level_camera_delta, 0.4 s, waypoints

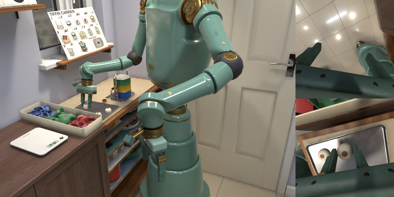R -379 631 1381, -11 97 -21, -88 0 47, 38. L 2 530 677, 0 100 0, -41 0 91, 110. Base. Camera 1489, -1 40 92, 100 3 0

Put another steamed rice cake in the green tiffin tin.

R612442597500462500497 L500500500 B500500500
